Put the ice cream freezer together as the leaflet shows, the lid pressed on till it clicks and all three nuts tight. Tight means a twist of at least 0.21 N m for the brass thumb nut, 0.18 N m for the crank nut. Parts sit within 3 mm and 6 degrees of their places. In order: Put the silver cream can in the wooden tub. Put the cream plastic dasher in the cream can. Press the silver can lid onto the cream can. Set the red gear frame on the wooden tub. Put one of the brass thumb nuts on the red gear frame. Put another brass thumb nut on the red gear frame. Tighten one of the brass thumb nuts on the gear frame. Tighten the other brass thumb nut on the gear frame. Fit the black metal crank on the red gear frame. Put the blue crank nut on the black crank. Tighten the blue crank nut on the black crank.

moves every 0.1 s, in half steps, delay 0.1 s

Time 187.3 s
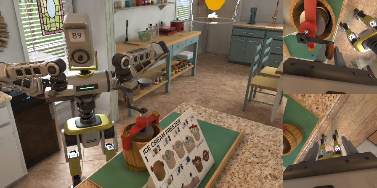C524 R417629476500600500403500476069e347588492 L483630512512598517419500559025e522580559

L494502490e507526478
L496502493e507520483
hold
hold
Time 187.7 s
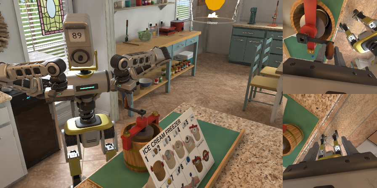C524 R417629476500600500403500476069e347588492 L482631510512598517419500559025e524585554

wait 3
L501502501
hold
L500504500
L500506500e497494505
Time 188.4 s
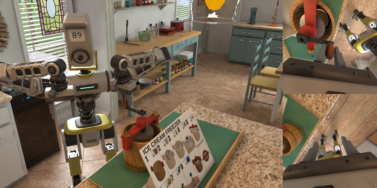C524 R417629476500600500403500476069e347588492 L482632510512598517419500559025e524586553

L500510500
L500508500
L500510500
L501510501
